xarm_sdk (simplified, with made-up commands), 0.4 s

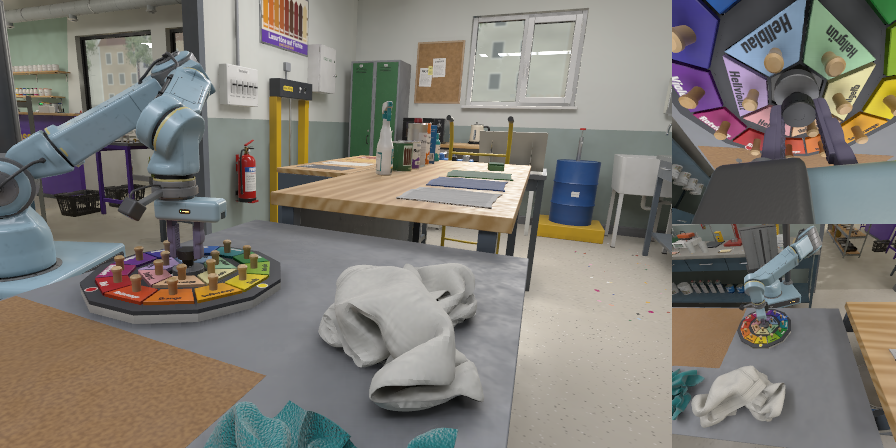R 464 -153 58, 0 0 -100, 100 -10 0, 28. Base. Camera 734 -825 268, -2 97 -23, 100 3 3
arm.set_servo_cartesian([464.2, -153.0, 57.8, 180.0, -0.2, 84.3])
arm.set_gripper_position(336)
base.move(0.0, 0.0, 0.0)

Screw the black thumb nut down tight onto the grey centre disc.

arm.set_servo_cartesian([468.9, -148.7, 57.7, 180.0, -0.2, 71.0])
arm.set_gripper_position(223)
base.move(0.0, 0.1, 0.0)
